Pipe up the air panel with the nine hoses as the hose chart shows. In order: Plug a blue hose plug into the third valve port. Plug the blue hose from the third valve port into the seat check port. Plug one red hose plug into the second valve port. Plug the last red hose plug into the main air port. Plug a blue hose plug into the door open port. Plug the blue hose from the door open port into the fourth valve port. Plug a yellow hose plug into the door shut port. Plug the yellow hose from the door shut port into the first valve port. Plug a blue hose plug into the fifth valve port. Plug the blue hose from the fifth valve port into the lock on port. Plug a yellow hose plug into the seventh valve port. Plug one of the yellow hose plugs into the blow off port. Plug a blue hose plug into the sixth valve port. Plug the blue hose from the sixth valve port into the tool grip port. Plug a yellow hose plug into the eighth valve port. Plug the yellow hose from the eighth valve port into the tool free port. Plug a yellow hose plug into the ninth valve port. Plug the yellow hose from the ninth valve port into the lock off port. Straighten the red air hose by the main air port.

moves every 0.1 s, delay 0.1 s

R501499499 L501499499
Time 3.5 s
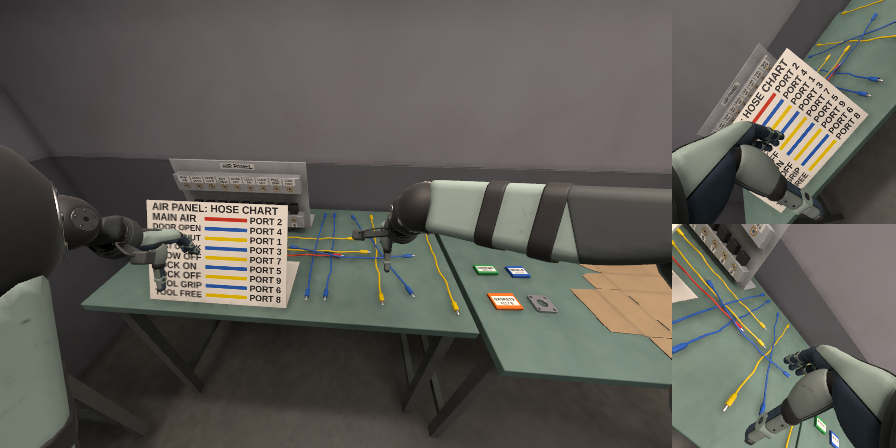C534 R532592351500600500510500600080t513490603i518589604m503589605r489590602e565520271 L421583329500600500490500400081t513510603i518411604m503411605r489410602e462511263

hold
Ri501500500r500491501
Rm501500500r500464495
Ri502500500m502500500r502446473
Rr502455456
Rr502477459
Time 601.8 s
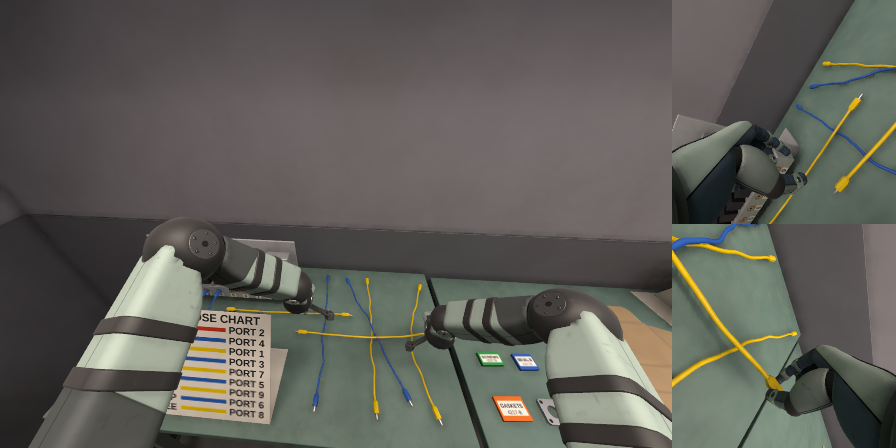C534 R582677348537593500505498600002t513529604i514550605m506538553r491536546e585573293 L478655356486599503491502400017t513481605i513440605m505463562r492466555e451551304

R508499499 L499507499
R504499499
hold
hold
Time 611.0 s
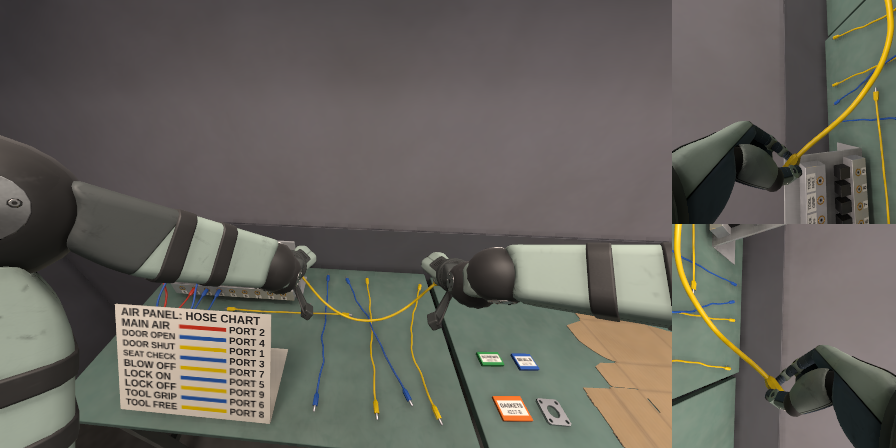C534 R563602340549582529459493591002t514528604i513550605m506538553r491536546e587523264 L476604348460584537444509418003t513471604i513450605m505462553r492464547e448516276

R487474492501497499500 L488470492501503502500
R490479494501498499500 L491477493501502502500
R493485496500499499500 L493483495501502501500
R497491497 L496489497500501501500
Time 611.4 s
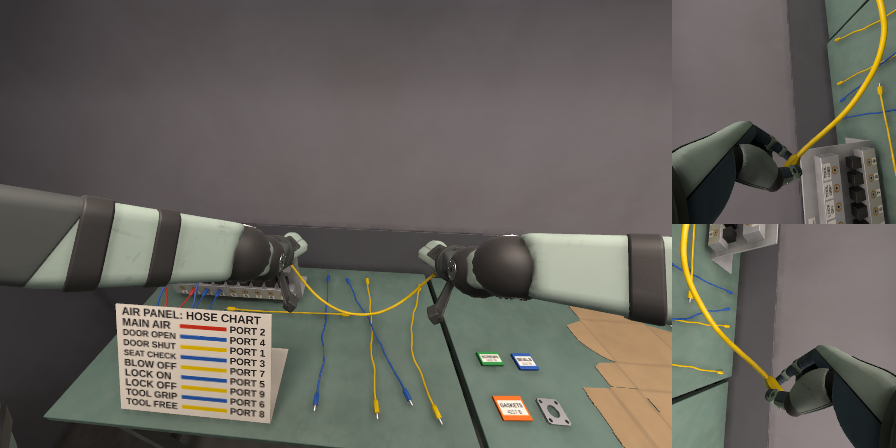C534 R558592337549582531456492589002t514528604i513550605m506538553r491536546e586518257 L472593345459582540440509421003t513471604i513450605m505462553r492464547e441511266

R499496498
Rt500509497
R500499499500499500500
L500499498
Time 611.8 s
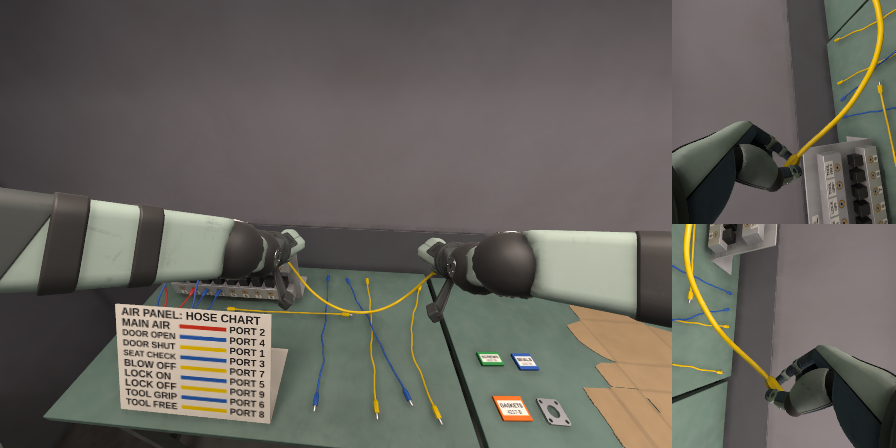C534 R558591337549582531455493589003t513528604i513550605m506538553r491536546e585517256 L471591345459582540439508421003t513471604i513450605m505462553r492464547e439511263

hold
hold
hold
B500502500
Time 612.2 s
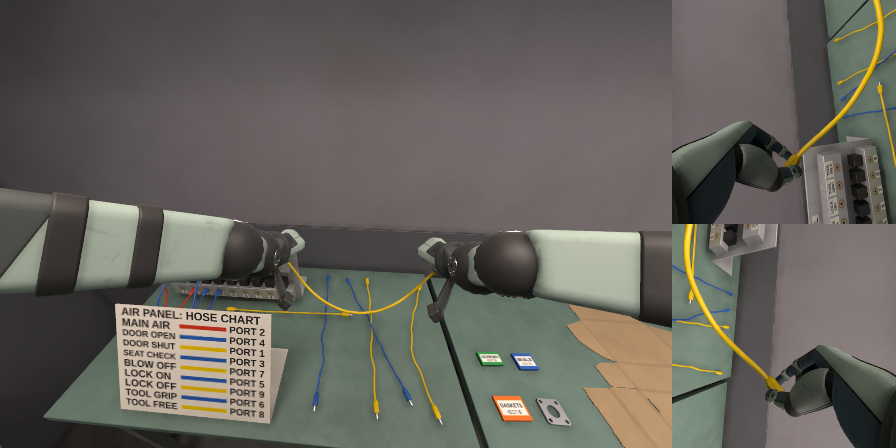C534 R558591337549582531455493589003t513528604i513550605m506538553r491536546e585517256 L471591344459582540439508421003t513471604i513450605m505462553r492464547e439511263

B501506500
B501512500
B502520500
B502527500
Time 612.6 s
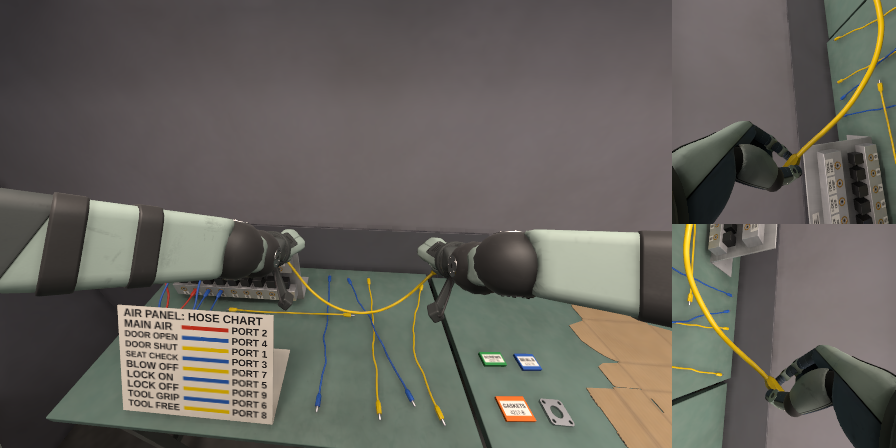C534 R557591337548582531455493589003t513528604i513550605m506538553r491536546e584517256 L471591345458581540439508421003t513471604i513450605m505462553r492464547e438511263

B503533500
R496499499 B503539500
B504545500
B504550500
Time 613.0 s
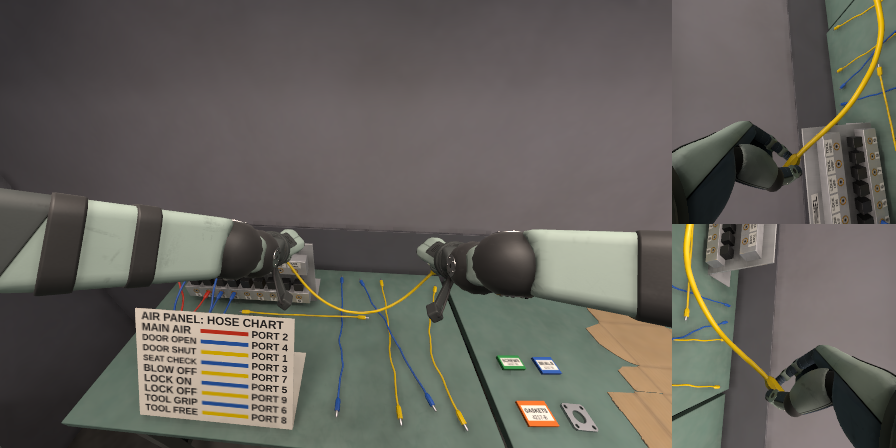C534 R557591337549582531455493589003t513528604i513550605m506538553r491536546e586517256 L471591345459582540439508421003t513471604i513450605m505462553r492464547e441511263

B505554501
B505558501
B506562500
B506565500
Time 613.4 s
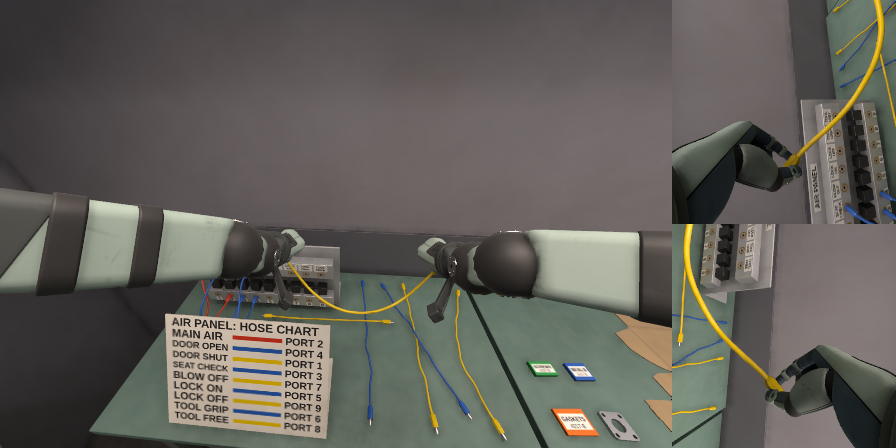C534 R557591337549582531455493589003t513528604i513550605m506538553r491536546e584517256 L471591345458582540439508421003t513471604i513450605m505462553r492464547e438511263

B506567500
B505569500
B506569500
B506569501
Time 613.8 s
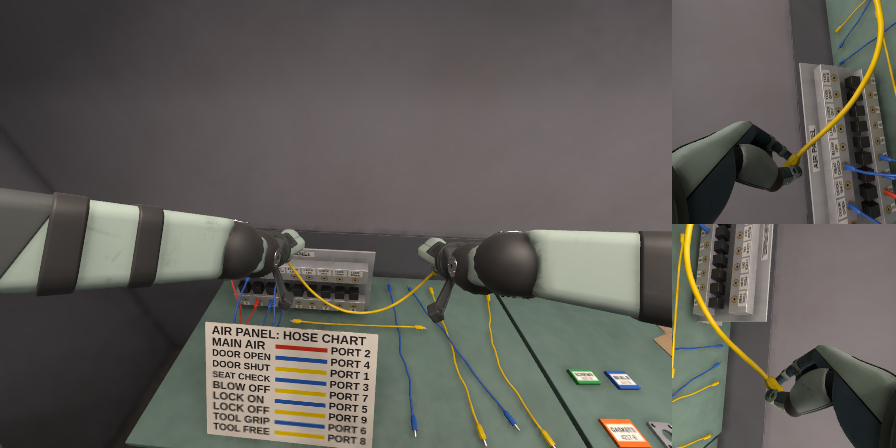C534 R558591337549582531455493589003t513528604i513550605m506538553r491536546e588517255 L471591344459582540439508421003t513471604i513450605m505462553r492464547e442511263

B506568501
Rt499510497 B506567500
B506564500
B505562500
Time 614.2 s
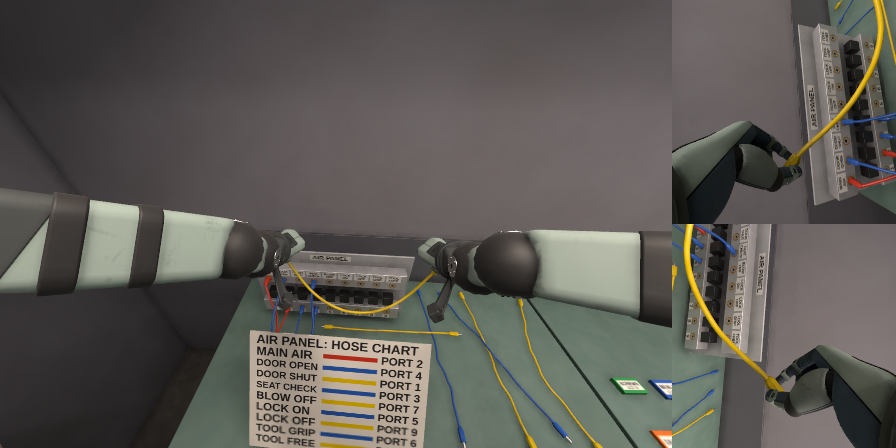C534 R558591337549581531455493589003t512528604i513550605m506538553r491536546e585517256 L471591345459582540439508421003t513471604i513450605m505462553r492464547e439511263

B505559500
B505556500
B504550500
B504545500
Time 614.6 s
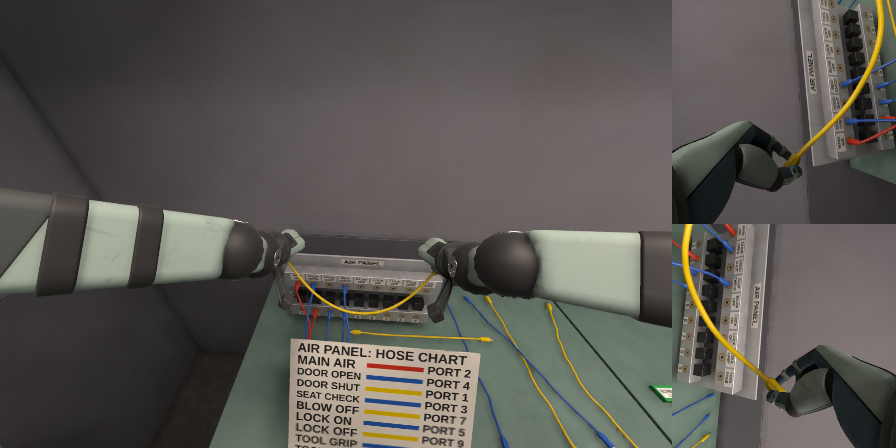C534 R558591337549581531455493589002t512528604i513550605m506538553r491536546e588517255 L471591344459582540439508421003t513471604i513450605m505462553r492464547e442511263

B503539500
Rt502510497 B503533500
B502527500
B502520500
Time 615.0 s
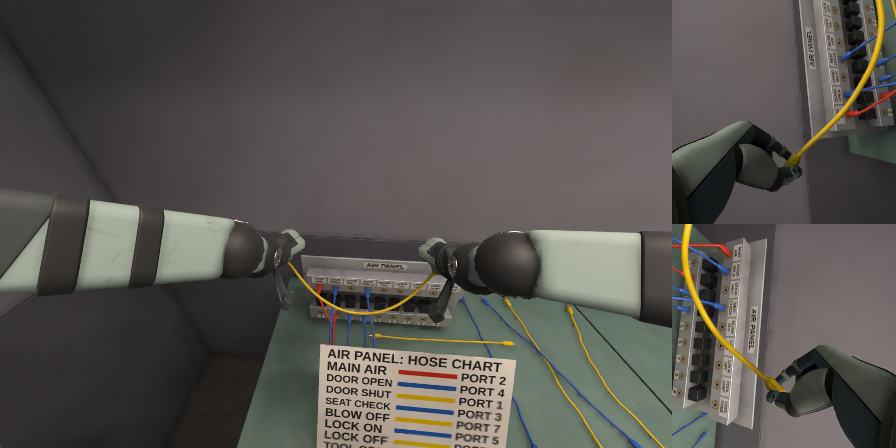C534 R558591337549581531455493589002t512528604i513550605m506538553r491536546e587517255 L471591344459582540439508421003t513471604i513450605m505462553r492464547e441511263

B501513500
B501507500
hold
hold
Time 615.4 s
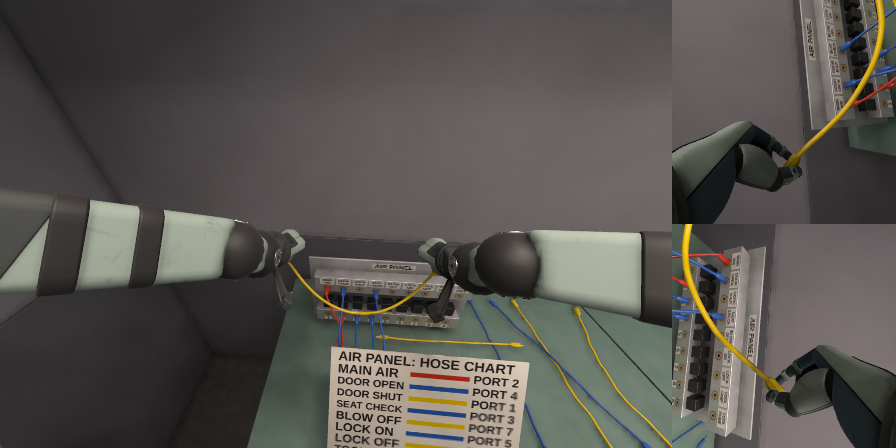C534 R558591337549581531455493589003t512528604i513550605m506538553r491536546e586517256 L471591344459582540439508421003t513471604i513450605m505462553r492464547e440511263

hold
hold
hold
R497500500500498500500 L498497499500501500500
